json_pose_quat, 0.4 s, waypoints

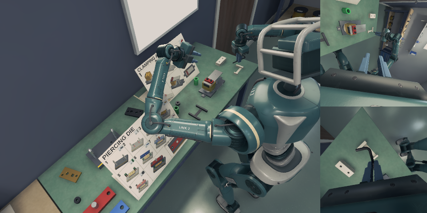R 472 -308 933, -5 -8 -100, -97 24 3, 6. L 437 79 1178, 0 -82 -58, 0 -58 82, 24. Base. Camera -170 618 1814, 57 -28 -77, -56 -82 -12
{"right": {"position": [0.472, -0.308, 0.933], "rotation": [0.046, 0.615, -0.787, 0.017], "gripper": 0.006}, "left": {"position": [0.437, 0.079, 1.178], "rotation": [0.459, 0.888, -0.002, 0.001], "gripper": 0.024}, "base": [0.000, 0.000, 0.000]}

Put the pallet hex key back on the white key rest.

{"right": {"position": [0.475, -0.323, 0.869], "rotation": [0.007, 0.777, -0.629, 0.004], "gripper": 0.000}, "left": {"position": [0.437, 0.080, 1.178]}}
